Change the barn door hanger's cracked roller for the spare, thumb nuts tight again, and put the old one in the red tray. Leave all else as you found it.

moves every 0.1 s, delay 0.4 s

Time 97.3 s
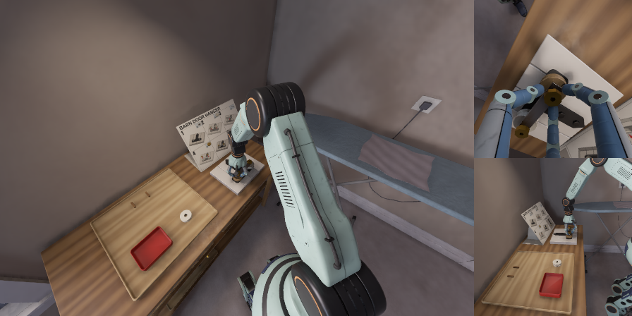C549 R504678376500600499421501561035t500475647i522513647m478513646e523548325

R500500500500531500500
R500500500500531499500
R501500500500531499500
R500500500500531500500
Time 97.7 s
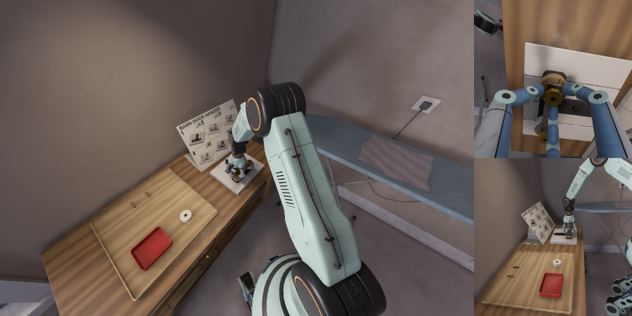C549 R504678376500600499456501590035t500475647i522513647m478513646e523548325

R500500500500524500500
R500500500500511500500
R500500500500503500500
hold
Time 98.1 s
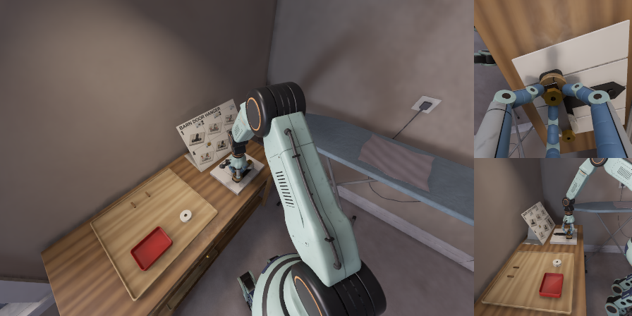C549 R504678376500600499502501600035t500475647i522513647m478513646e523548325

hold
hold
R499500500
hold
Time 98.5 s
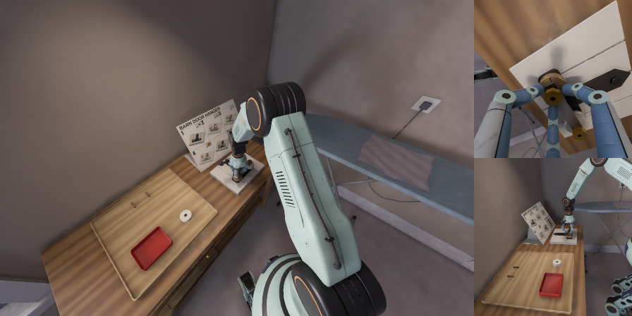C549 R504678376500600499518501598035t500475647i522513647m478513646e523548325

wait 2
Rt500505500i495497500m504497500
hold
Rt500505500i495497500
Rt500501500i495497500m504498500
Ri498499499m501499499
Rt500504498i494496497m505497498
Rt500508497i491494495m509495496
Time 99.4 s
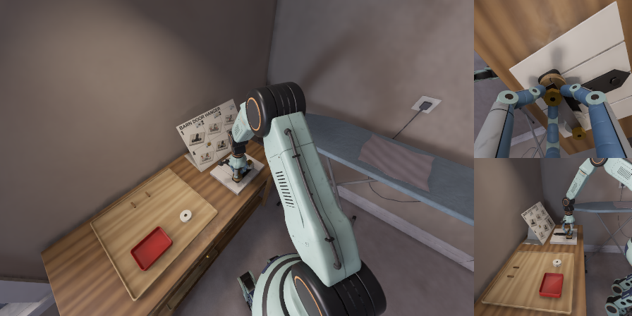C549 R504678376500600499518501598028t500479647i518511647m481511647e523548325

Rt500507497i492495496m508496496
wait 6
R500500500500491500500
R500500500500475500500
R500499500500464500500
R500499500500461501500
R500500500500460501500t500507497i492494495m509496496
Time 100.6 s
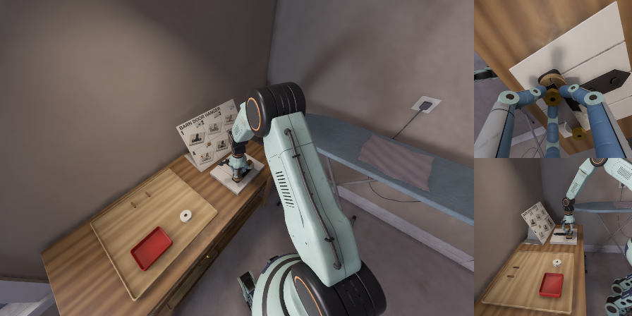C549 R504678376500600499518501598025t500480646i517510647m482510646e523548325

R501500500500460500500t500508497i491493495m510495496
R500499500500461500500i490493494m511495495
R500499500500460500500t500508497
R500499500500460500500
